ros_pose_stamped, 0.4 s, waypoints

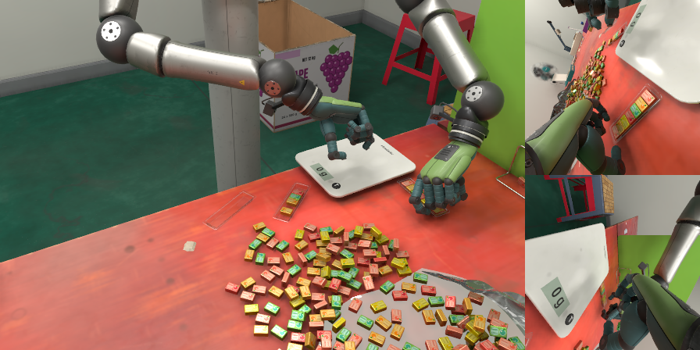R 552 139 82, 70 24 -67, -33 94 -2, 30, tips 16 16 107, 16 78 108, 6 43 74, -10 40 66, -22 39 59. L 675 268 10, 37 9 -92, -19 98 2, 30, tips 15 -16 107, 16 -78 108, 6 -43 74, -10 -41 66, -21 -39 59. Camera 1249 -231 623, -77 19 -61, 25 97 -1
right_pose: {position: {x: 0.5518, y: 0.1392, z: 0.0823}, orientation: {x: -0.158, y: 0.900, z: 0.061, w: 0.402}}
right_gripper: {position: 0.0301}
right_thumb: {thumb_x: 0.0157, thumb_y: 0.0157, thumb_z: 0.1070}
right_index: {index_x: 0.0159, index_y: 0.0782, index_z: 0.1076}
right_middle: {middle_x: 0.0063, middle_y: 0.0435, middle_z: 0.0739}
right_ring: {ring_x: -0.0101, ring_y: 0.0403, ring_z: 0.0657}
right_little: {little_x: -0.0216, little_y: 0.0392, little_z: 0.0593}
left_pose: {position: {x: 0.6746, y: 0.2682, z: 0.0095}, orientation: {x: -0.090, y: 0.977, z: 0.026, w: 0.194}}
left_gripper: {position: 0.0297}
left_thumb: {thumb_x: 0.0154, thumb_y: -0.0160, thumb_z: 0.1069}
left_index: {index_x: 0.0159, index_y: -0.0783, index_z: 0.1075}
left_middle: {middle_x: 0.0059, middle_y: -0.0431, middle_z: 0.0744}
left_ring: {ring_x: -0.0095, ring_y: -0.0405, ring_z: 0.0659}
left_little: {little_x: -0.0214, little_y: -0.0390, little_z: 0.0595}

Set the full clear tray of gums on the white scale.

right_pose: {position: {x: 0.5519, y: 0.1390, z: 0.0824}, orientation: {x: -0.158, y: 0.900, z: 0.061, w: 0.402}}
right_gripper: {position: 0.0302}
right_thumb: {thumb_x: 0.0159, thumb_y: 0.0152, thumb_z: 0.1074}
right_index: {index_x: 0.0156, index_y: 0.0780, index_z: 0.1068}
right_middle: {middle_x: 0.0063, middle_y: 0.0436, middle_z: 0.0736}
right_ring: {ring_x: -0.0103, ring_y: 0.0404, ring_z: 0.0653}
right_little: {little_x: -0.0211, little_y: 0.0390, little_z: 0.0590}
left_pose: {position: {x: 0.6743, y: 0.2683, z: -0.0062}, orientation: {x: -0.091, y: 0.977, z: 0.026, w: 0.194}}
left_gripper: {position: 0.0296}
left_thumb: {thumb_x: 0.0152, thumb_y: -0.0147, thumb_z: 0.1070}
left_index: {index_x: 0.0158, index_y: -0.0782, index_z: 0.1075}
left_middle: {middle_x: 0.0059, middle_y: -0.0431, middle_z: 0.0736}
left_ring: {ring_x: -0.0096, ring_y: -0.0398, ring_z: 0.0653}
left_little: {little_x: -0.0213, little_y: -0.0390, little_z: 0.0595}
